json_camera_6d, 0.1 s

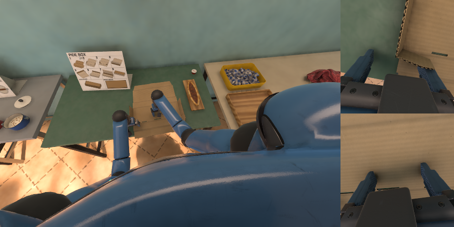R -80 -4 895, 0 47 88, 96 -24 13, 94. L -282 91 834, -3 33 94, 98 -17 9, 94. Base. Camera 799, 0 -48 -88
{"right": {"position": [-0.080, -0.004, 0.895], "rotation": [-0.278, -0.848, 0.451, 0.961, -0.245, 0.131], "gripper": 0.094}, "left": {"position": [-0.282, 0.091, 0.834], "rotation": [-0.189, -0.929, 0.317, 0.981, -0.168, 0.091], "gripper": 0.094}, "base": [0.000, 0.000, 0.000]}

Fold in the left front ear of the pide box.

{"right": {"position": [-0.080, 0.005, 0.902], "rotation": [-0.287, -0.841, 0.458, 0.958, -0.256, 0.132], "gripper": 0.094}, "left": {"position": [-0.286, 0.085, 0.838], "rotation": [-0.190, -0.920, 0.342, 0.981, -0.169, 0.091], "gripper": 0.094}, "base": [0.000, 0.000, 0.000]}
